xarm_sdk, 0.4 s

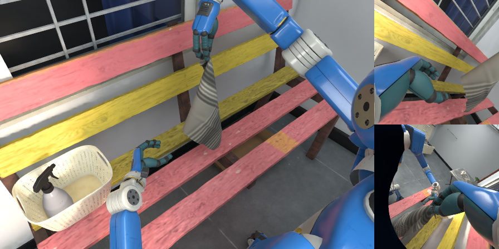R 587 -74 477, -8 -2 -100, -34 94 1, 0, tips 15 41 125, 22 52 126, 4 49 126. L 579 98 191, -2 -97 -26, -100 2 0, 50, tips 15 -14 125, 21 -80 125, 4 -79 125. Base. Camera 113 395 866, 53 -46 -71, -64 -77 2
right.set_servo_cartesian([586.8, -73.5, 477.4, 179.6, -4.6, -160.1])
right.set_gripper_position(0)
right.move_thumb(15.5, 41.3, 125.3)
right.move_index(21.8, 52.3, 126.0)
right.move_middle(4.3, 48.9, 126.4)
left.set_servo_cartesian([578.8, 97.7, 190.8, 179.8, -75.0, -91.0])
left.set_gripper_position(446)
left.move_thumb(14.9, -14.1, 124.5)
left.move_index(21.4, -79.6, 125.2)
left.move_middle(4.3, -79.4, 125.4)
base.move(0.0, 0.0, 0.0)

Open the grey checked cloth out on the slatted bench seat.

right.set_servo_cartesian([586.5, -74.2, 477.6, 180.2, -4.2, -156.5])
right.move_thumb(15.6, 53.6, 121.5)
right.move_index(20.6, 44.7, 123.6)
right.move_middle(4.7, 43.8, 123.9)
left.set_servo_cartesian([578.6, 97.6, 190.4, 179.7, -75.0, -90.9])
left.set_gripper_position(441)
left.move_thumb(15.2, -13.5, 124.3)
left.move_index(21.6, -79.8, 124.9)
left.move_middle(4.6, -79.4, 125.0)
